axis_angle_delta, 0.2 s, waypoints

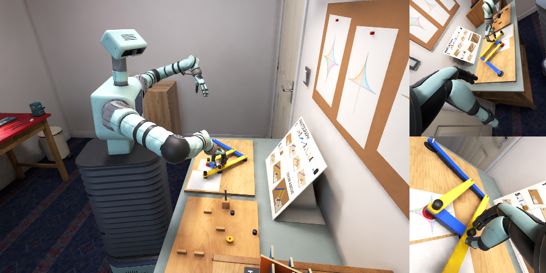R 465 -134 62, 0 0 -100, 88 47 0, 25, tips 12 20 104, 18 58 105, 4 58 105. L 420 369 273, 0 0 -100, -50 87 0, 81, tips 13 10 103, 18 -89 104, 3 -90 105. Base. Camera 348 -1105 734, 5 88 -46, 100 -8 -5

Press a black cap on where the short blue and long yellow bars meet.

right position: -0.1 0.0 -0.7; thumb: 0.0 0.0 0.0; index: 0.0 0.0 0.0; middle: 0.0 0.0 0.0
left position: 0.0 0.0 0.0
base: 0.0 0.0 0.0
